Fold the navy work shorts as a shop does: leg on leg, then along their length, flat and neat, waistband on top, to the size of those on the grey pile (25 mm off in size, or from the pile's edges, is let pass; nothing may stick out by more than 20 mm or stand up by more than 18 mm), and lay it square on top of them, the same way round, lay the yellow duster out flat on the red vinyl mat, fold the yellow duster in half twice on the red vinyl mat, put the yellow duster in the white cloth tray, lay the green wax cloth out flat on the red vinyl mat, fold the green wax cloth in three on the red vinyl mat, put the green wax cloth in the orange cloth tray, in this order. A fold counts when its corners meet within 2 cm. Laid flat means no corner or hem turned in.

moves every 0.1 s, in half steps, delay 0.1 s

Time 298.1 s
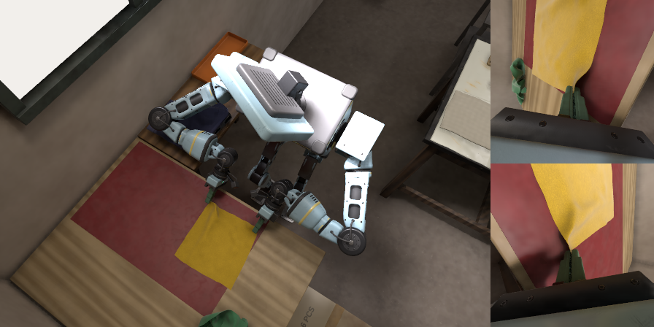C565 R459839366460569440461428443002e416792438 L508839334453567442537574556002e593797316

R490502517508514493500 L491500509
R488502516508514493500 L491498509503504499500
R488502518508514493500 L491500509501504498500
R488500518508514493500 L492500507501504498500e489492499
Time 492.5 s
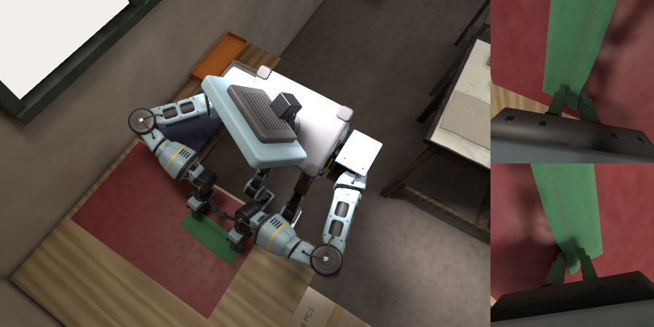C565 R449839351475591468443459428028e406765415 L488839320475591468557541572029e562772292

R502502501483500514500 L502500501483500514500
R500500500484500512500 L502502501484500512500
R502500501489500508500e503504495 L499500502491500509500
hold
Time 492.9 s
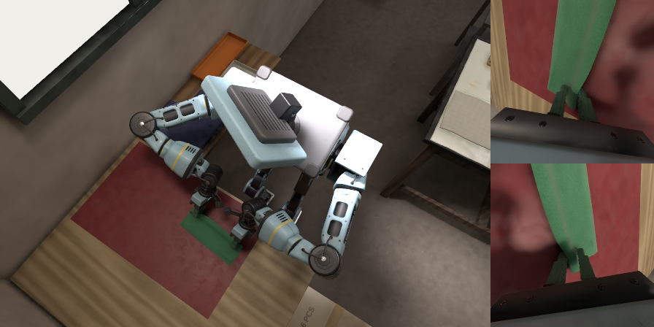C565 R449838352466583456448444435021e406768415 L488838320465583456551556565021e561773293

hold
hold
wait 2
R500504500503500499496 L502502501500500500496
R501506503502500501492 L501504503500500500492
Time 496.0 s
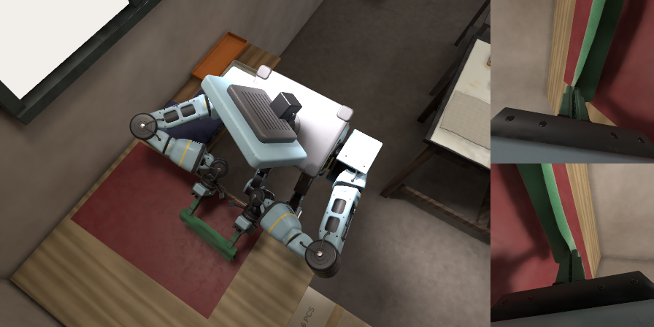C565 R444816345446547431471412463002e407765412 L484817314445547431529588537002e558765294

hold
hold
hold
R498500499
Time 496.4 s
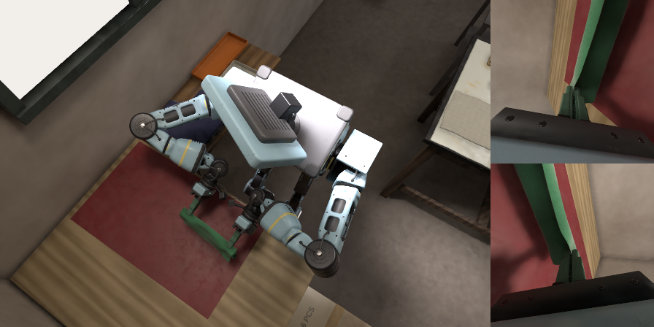C565 R444816345446548431471412463002e407764411 L484817314445547431529588536002e558765294

hold
hold
hold
hold
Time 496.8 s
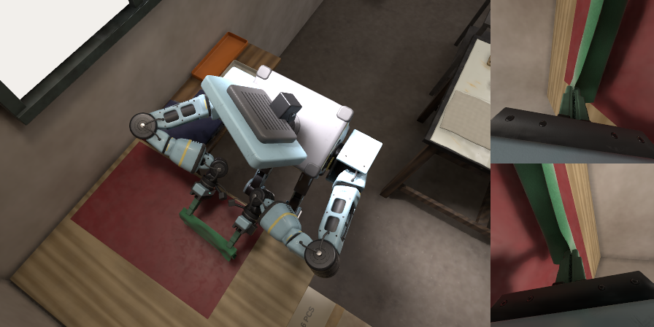C565 R444816345446548431471412463002e407764411 L484817314445547431529588536002e558765294

hold
hold
hold
R500490491 L501490494500498500500
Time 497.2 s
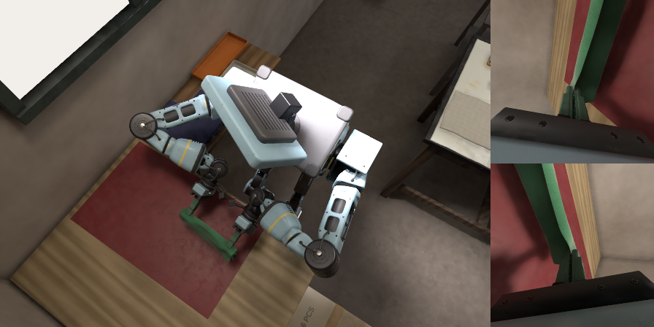C565 R444816345446548431471412463002e407764411 L484817314445547431529588536002e558765294

R501480482499498502500 L502480485
R500470470499496502500 L504470477500496500500
R501462462500494500500 L505462471502494501500
R502458460501494498500 L506458469500494500500
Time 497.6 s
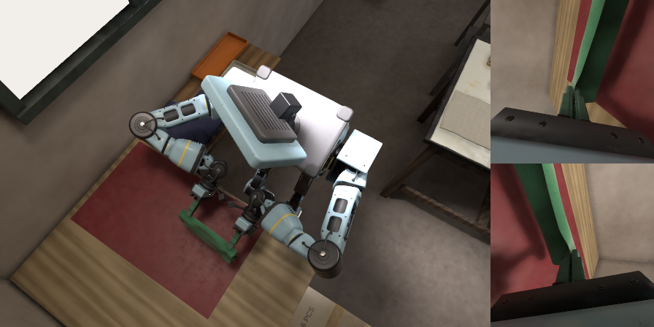C565 R444812341446547430472412463002e408761411 L484813311446547430529588537002e560763293

R502458460500494500500 L506456469500496500500
R500458459500494500500 L504456468500496500500e526466494
R499460461500494500500 L506460469500494500500
R500466468 L505466475
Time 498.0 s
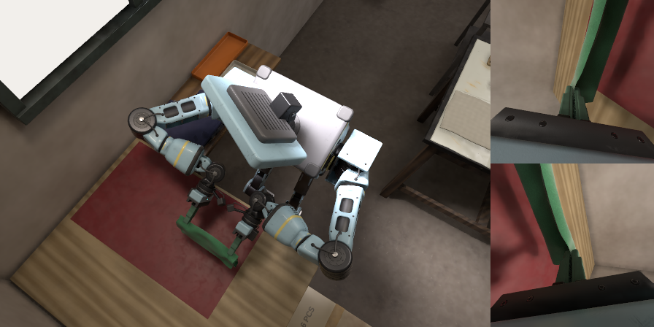C565 R444803332450547428473412461002e408755410 L485803304449547428527588538002e566756291

R498476478500498500500 L503478483500498500500
R500486488 L501486489
hold
R500500500
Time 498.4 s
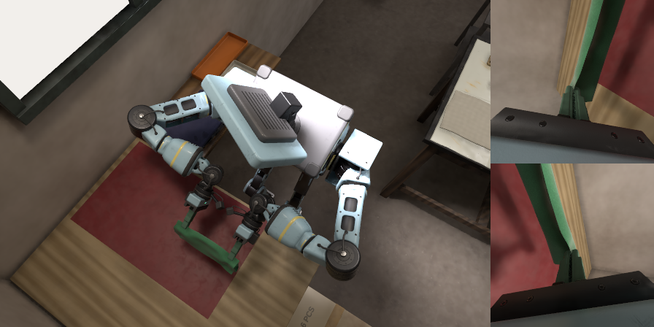C565 R444798327451547427474412460002e409752409 L486798300451547427526588539002e569753291

hold
hold
hold
hold
B499500498
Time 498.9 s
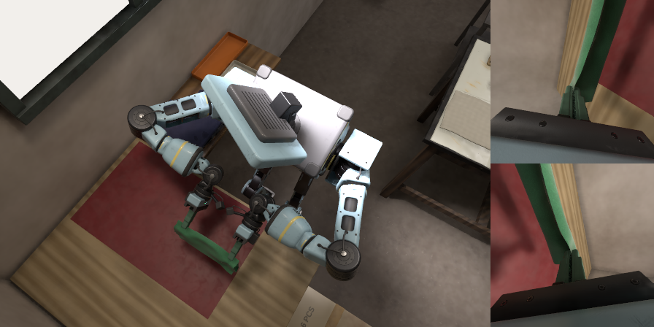C565 R444798327451547427474412461002e409752409 L486798300451547427526588539002e569753291

B496500490
B493501479
B489502467
B484502455
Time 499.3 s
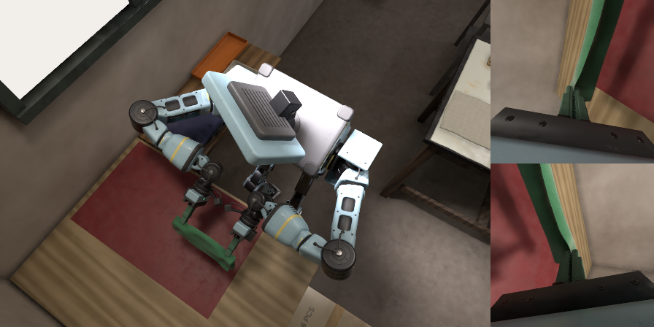C565 R441798333448547429472412462002e410752414 L482798304447547429528588538002e566753291

B481502446
B479503438
B477504432
B475504427
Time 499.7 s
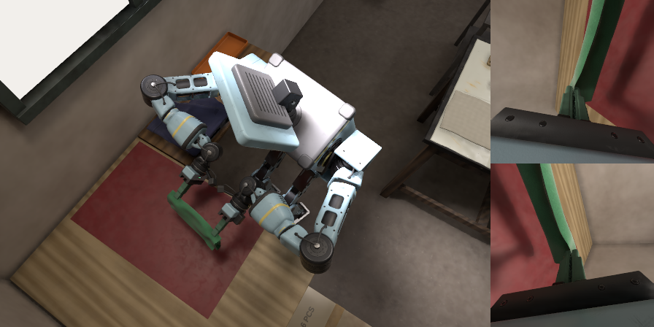C565 R434798359436547439466412467002e416752442 L469798323436547439534588532002e551753296

B474504425
B474505424
B474505425
B475504428
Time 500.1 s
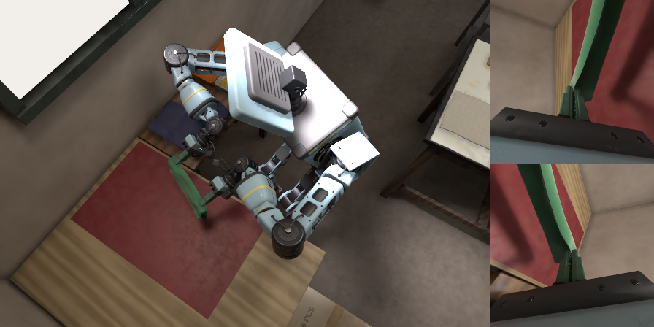C565 R432798395424547455459412476002e433752479 L457798352424547455541588524002e531753306

B477503432
B479503439
B482503448
B486502458
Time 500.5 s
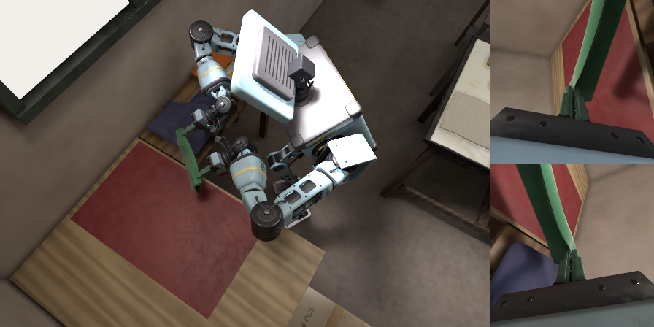C565 R436798426417547471455412484002e455752509 L453798379416547471544588515002e515753319

B489501469
B493501480
B497500491
B500498493
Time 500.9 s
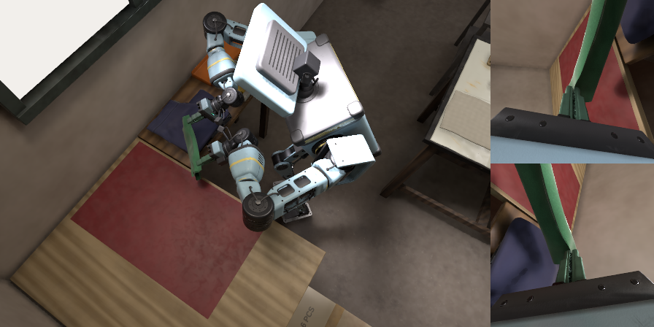C565 R440798438415547478454412488002e468752522 L453797390414547479545588511002e508753327

B500495486
B500491474
B499487463
B499483453
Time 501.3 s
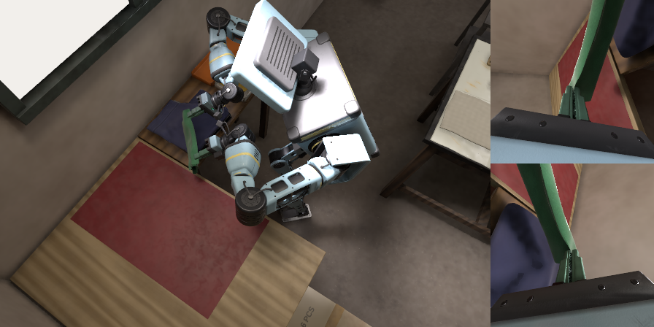C565 R439798448413547483454412491002e472752529 L449798399413547484546588509002e503753332

B499480444
B499478436
B498476431
B498474427
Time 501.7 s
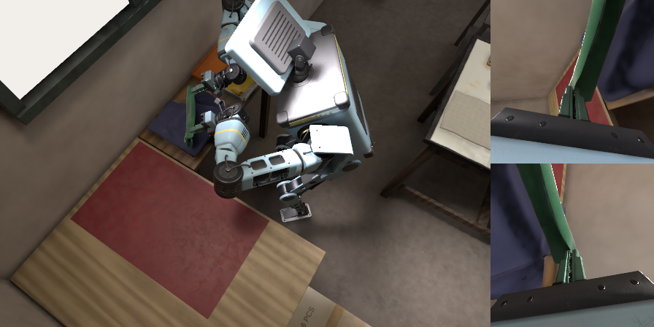C565 R442798482412547499453412499002e487752554 L443798432412547499547588501002e485753354

B498474425
B497473423
B497473423
B498474425
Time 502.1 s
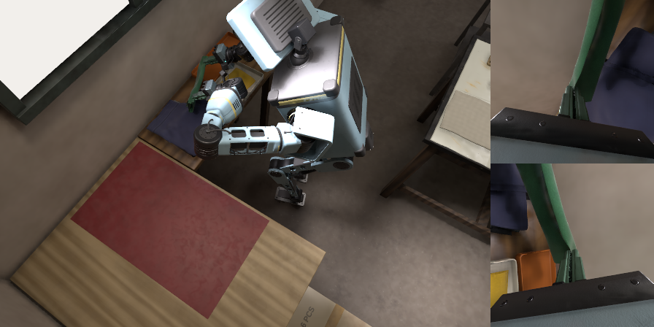C565 R455798524414547519454412510002e514752583 L444798475414547520546588490002e467753390

B498476429
B498477435
B499480443
B499483450
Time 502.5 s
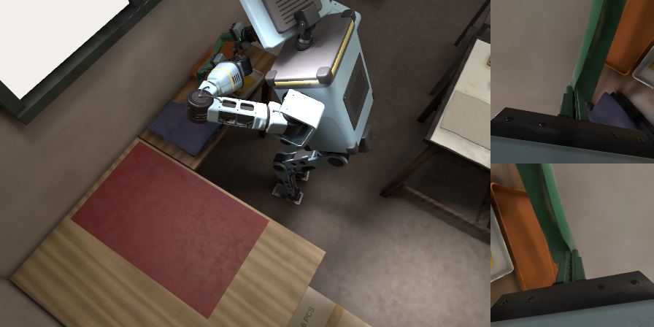C565 R474798559420547537457412520002e546752604 L454798513420547537543588480002e458753426

B500486460
B500490471
B500494482
B500497492
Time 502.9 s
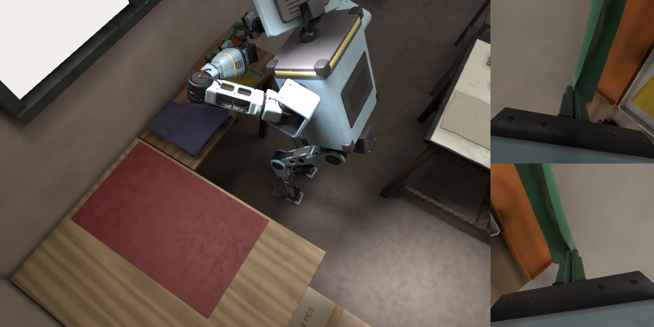C565 R487798575424547545459412524002e566752613 L462798532425547546540588476002e456753447

hold
hold
hold
hold
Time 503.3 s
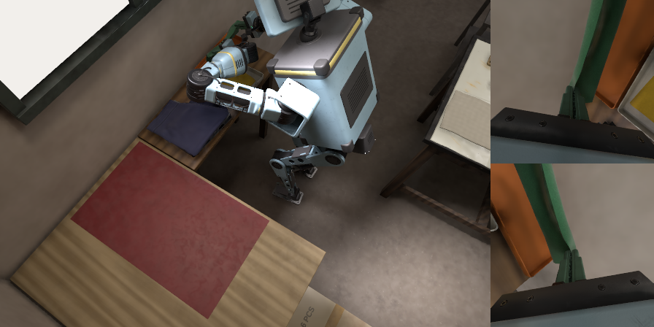C565 R488798576425547546460412524002e568752614 L462798533425547547540588475002e456753449

hold
R487516511 L487516511
R477532521499502497500 L473532524498502499500
R471538527497502496500 L468540528497502496500
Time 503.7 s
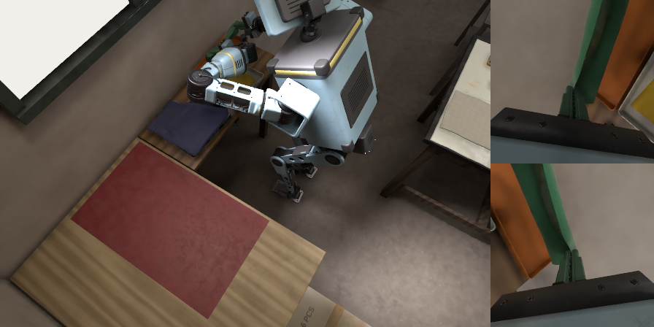C565 R486800578425547546459412525002e568753614 L460800535425547546540588475002e456754450

R470536525 L471540527497502496500
R473536524498502499500 L471540527
R474538522497502496500 L472540526497502496500
R479540518497500496500e490512497 L478540520497502496500e502514508
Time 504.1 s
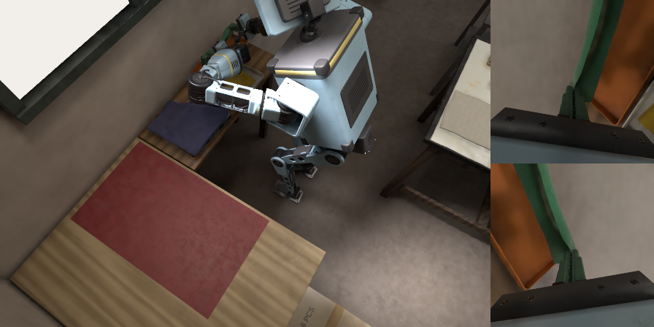C565 R480808583427550547458413527002e567757614 L454809541427549546542587473002e456759452

R483542514497500496500 L482544513496502495500
R485544510496500495500 L485544510497500494500
R486544508497500494500 L486540508497500494500
R493532505497500494500 L493530505496500495500
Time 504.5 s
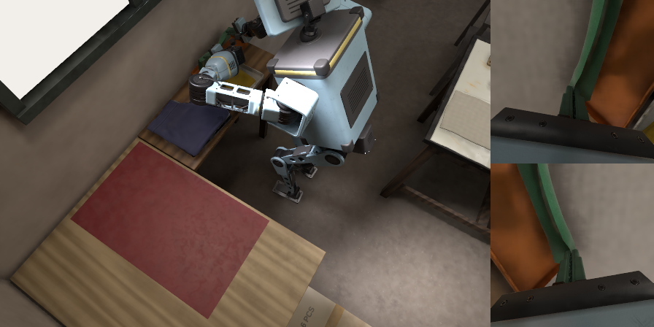C565 R476818586429553546455415529002e565761614 L450818544429554545545584471002e457763453

R497520501496500495500 L497520501497500496500
R500512500497500498500 L501514498497500496500
R501512498497500496500 L500512500497500496500
L500508500
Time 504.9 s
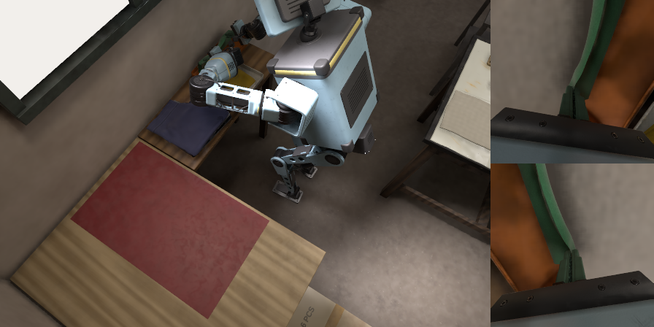C565 R475822586431557544452418531002e564764613 L449823544431557544548582469002e457766454

hold
hold
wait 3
L498498499
hold
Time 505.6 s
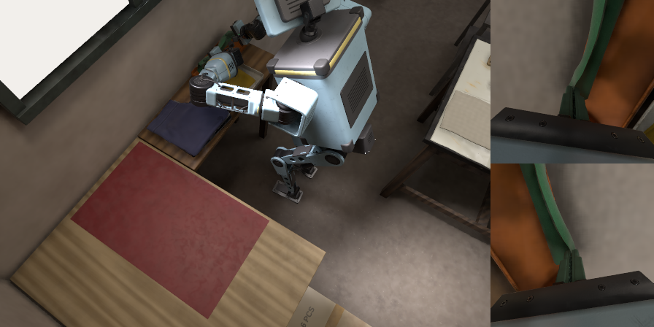C565 R475823586431558544452418531002e564764613 L449823544431557544548582469002e457766454

hold
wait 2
R504506497497500496500 L504506497497500494500
R508512493493500492500 L510512494492500489500
R511514492492500489500 L511514492492500489500
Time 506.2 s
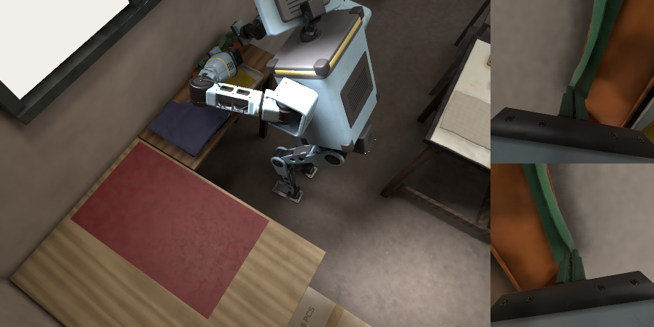C565 R476824586432560543450420532002e564764613 L449824544433560543551580468002e457766453

R511514492492500486500e498490499 L511514492492500489500e500492500
R511516492490500485500 L511516492490500485500
R512518491490500485500 L513518493489500482500
R514520492489500482500 L514520492489500482500
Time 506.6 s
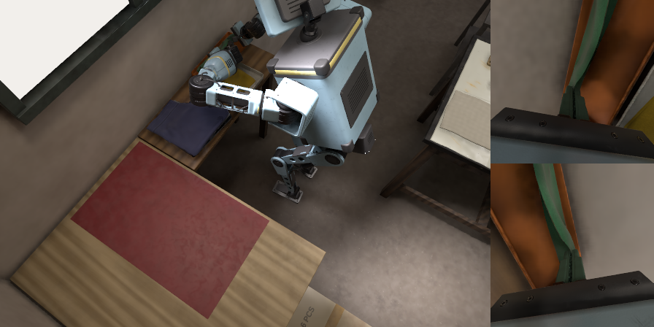C565 R478827584439569539442428537002e564762613 L452827542439569539558572462002e457765453

R514518492489500482500 L515518490489500482500
R514518492489500482500 L515520490489500482500
R515520490489500482500 L515520490489500482500
R515518490489500482500 L514518492489500482500
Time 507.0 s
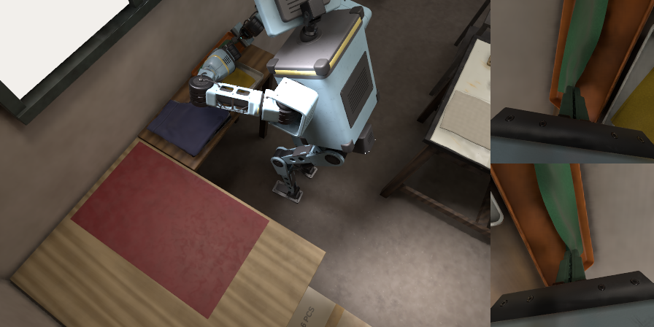C565 R481831582449579533433439543002e564762613 L455832540449580533567561457002e457766453

R514518492488500484500e497494498 L512518491488500484500
R507510495491500491500 L508512493491500491500
R503504499497500496500 L503502499497500496500
L500498500
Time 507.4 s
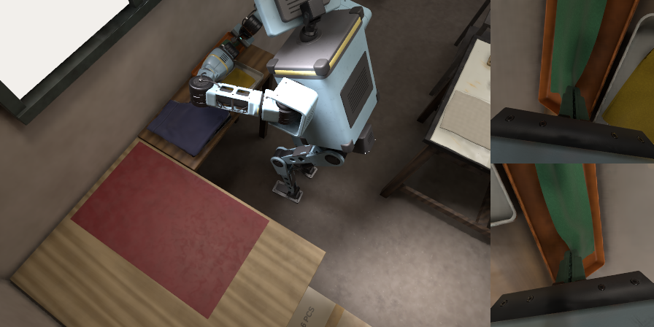C565 R484834581457586527428449547002e563761613 L457835539457586527572551453002e457767453

hold
hold
hold
R507506495497500494500 L506506497497500494500
R514510492493500487500 L512510491492500489500
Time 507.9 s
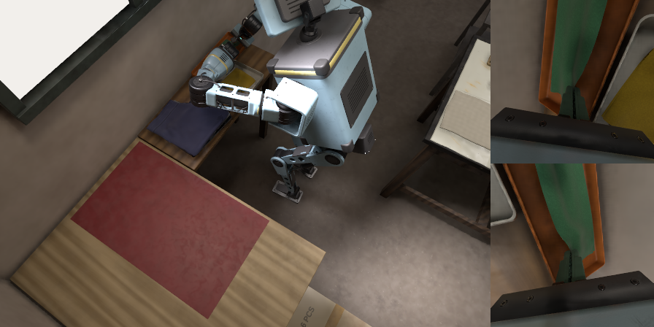C565 R484835581457586527428449547002e563761613 L457835538457586527573551453002e457766453

R512508491491500488500 L512510491491500488500
R508506493493500492500 L510508494492500489500
R507506495495500493500 L509506496495500493500e501494503
R506504497495500493500 L507504495495500493500
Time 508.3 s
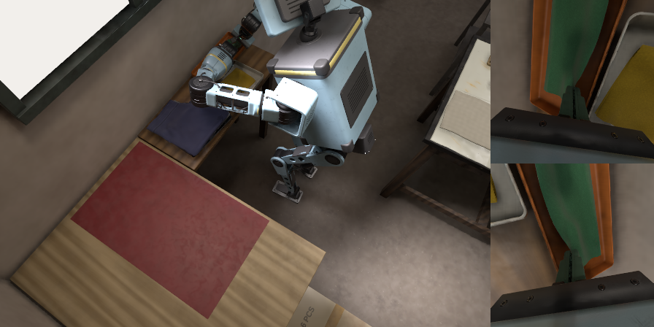C565 R486836579464591523424458549002e563761612 L460837537465591522576542451002e457767453

R504502497 L504502497
hold
hold
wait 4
R496498503500500500507 L496498503500500500514
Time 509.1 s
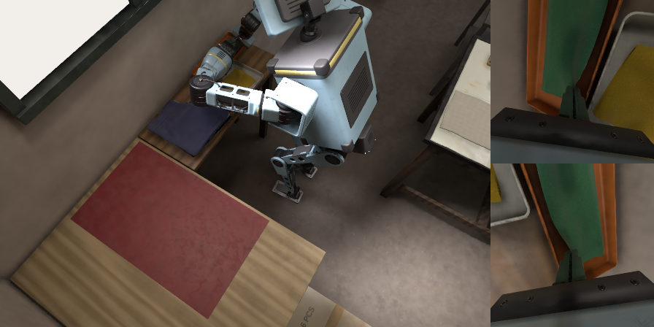C565 R487837579467592521423461550002e563761612 L461837536467592521577539450002e457766454

R493498505500500500515 L494496503500500500516
R491496504 L493496505
R494494503500500500503 L494496503
R499488502 L500488500
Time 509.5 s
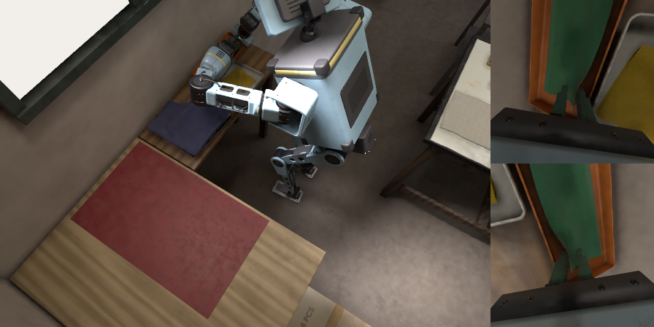C565 R486836579467592521423461550020e562761612 L459836537467592521577539450018e457766454

R505480498 L504478497500500500504
R510476494 L507474495
R510474494500500500507 L507476495500500500506
R506470497 L506472497
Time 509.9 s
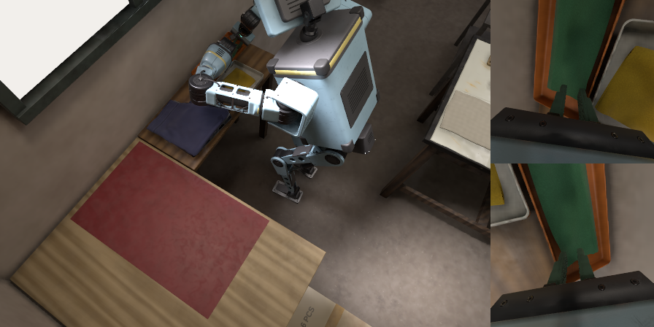C565 R487832579467592521423461550026e563759613 L460832536467592521577539450028e457764453

R504466497500500500506 L505466498500500500505
R502464497e503474499 L504464497
R502466497 L504468497e499478497
R502480497 L504480497
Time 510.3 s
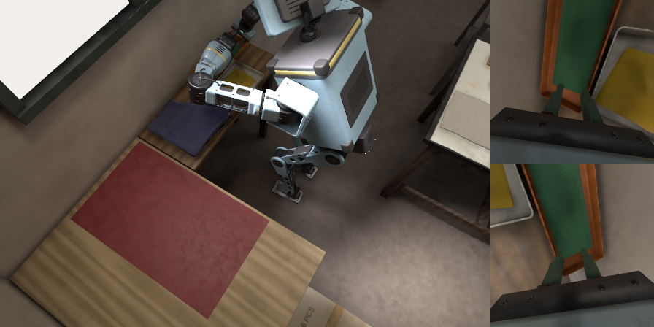C565 R488825578467592521423461550033e565755613 L461825536467592521577539450033e456761452

R500492500
L500502500
hold
R499500502500500500492
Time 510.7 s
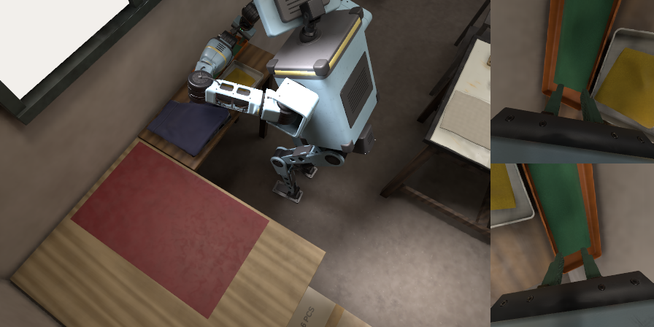C565 R488823578467592521423461550033e565753613 L462823536467592521577539450033e456759452

R485504515503500504500
R469510526507500508484
R464512532508500511500
R464510532508500511493
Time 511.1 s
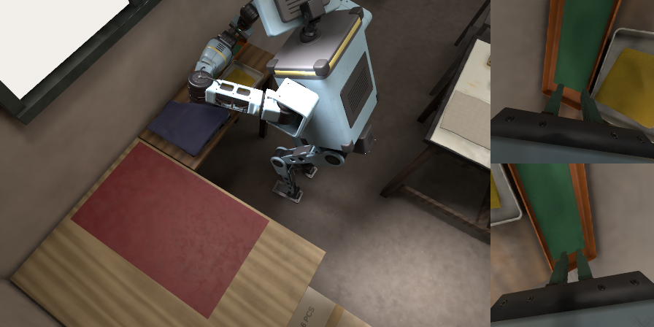C565 R484824582463590524424456549016e564754613 L462823536467592521577539450033e456759452

R464510532508500511500
R463510530507500513491
R464508532507500513500
R467510530508500511500e491508495
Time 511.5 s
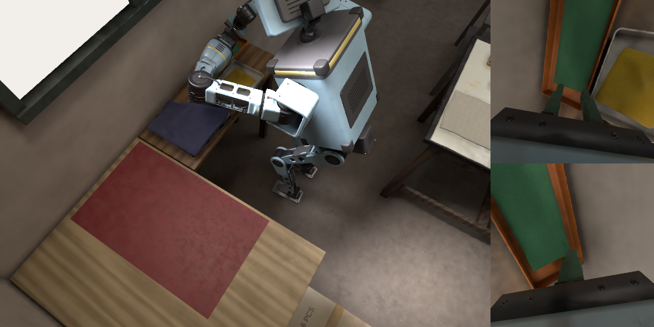C565 R475826589455585528429447546000e563758612 L462823536467592521577539450033e456759452

R478518520505500507500
R489526508
R496534503
R496528503
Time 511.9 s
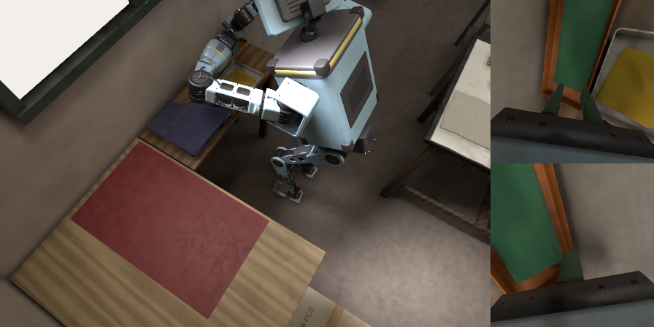C565 R471831592452582531431443545000e561760612 L462823536467592521577539450033e457758452

R500524500
R504516497
R505512496
R506512497
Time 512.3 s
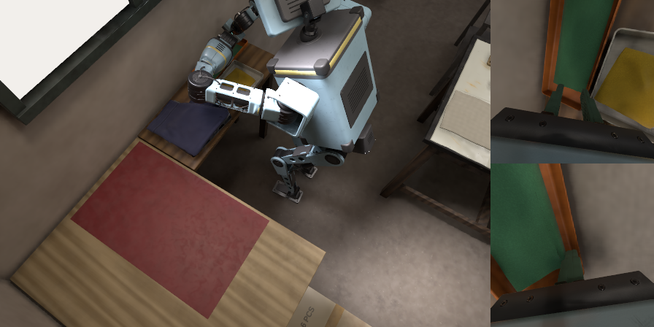C565 R471836592452582531431443544000e561763611 L462823536467592521577539450033e457758452

R506510497
R504508497
R504506497
R504506497
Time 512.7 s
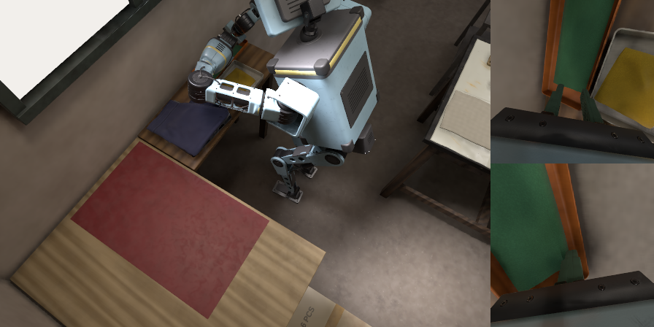C565 R472838591452582531431443544000e561765611 L462823536467592521577539450033e457758452

hold
R500500500
R500482500
R501464498
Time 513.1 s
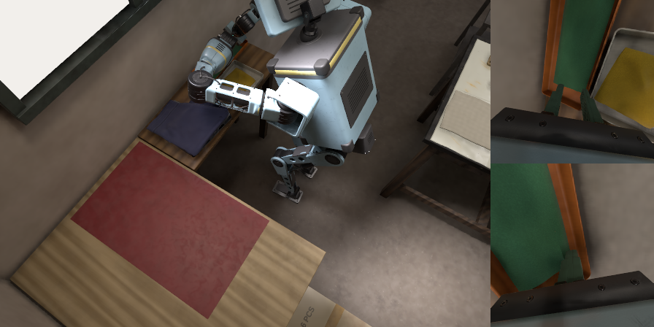C565 R473838591452582531431443545000e561765611 L462823536467592521577539450033e457758452

R514456487497500494500e505466503
R527458476492500489500
R531458469492500486500
R528464470493500487500
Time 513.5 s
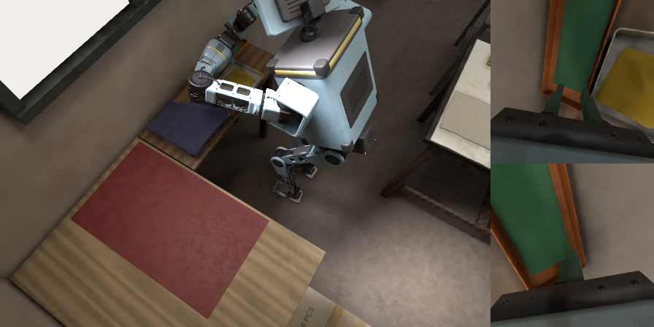C565 R477828588456585528428448546000e563759612 L462823536467592521577539450033e456758452

R517478482496500491500
R506494494497500496500
hold
hold
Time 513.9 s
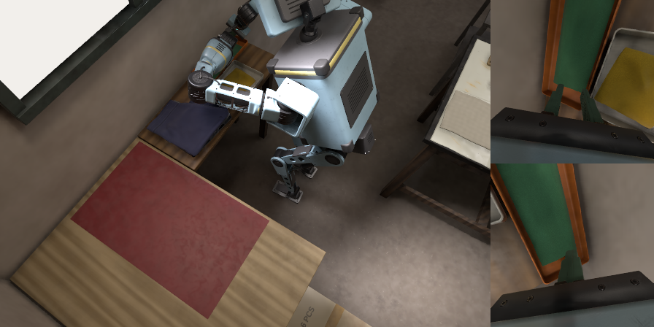C565 R480825584461588525426453548000e563756612 L462823536467592521577539450033e456758452

R513498505500500500514
R531494510498500499528
R547492515497500496500
R558492519497500496534e553488520
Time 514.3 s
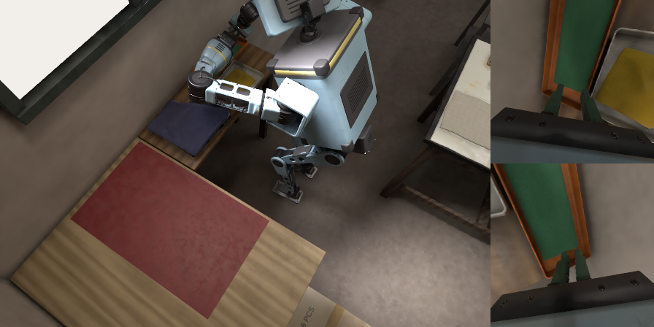C565 R484824586461589525425454548019e566756614 L462823536467592521577539450033e456758452

R563494519497500496500 Le500502500
R563494519497500496514e560490520
R553498516
R533490514499500497500
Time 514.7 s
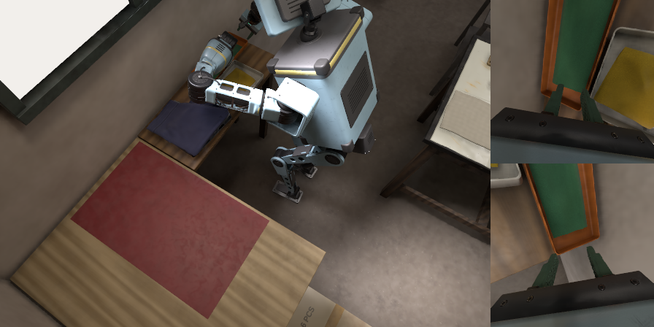C565 R498822590463590523424457549055e578754619 L462823536467592521577539450033e457759452

R519502506
hold
hold
hold
R507488495500500500507 L507486492500500500510
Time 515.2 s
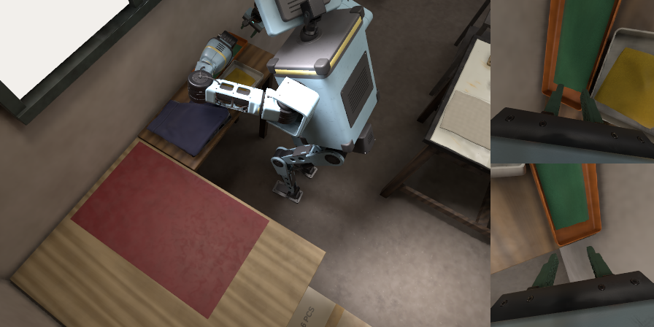C565 R501822591465591523423458549055e583753620 L462823536467592521577539450033e457758452

R518474489500500500521 L515472481500500500529
R528458483 L525458468502500501500
R533450477500500500518 L531448460501500503525
R537446475 L532442459501500503500
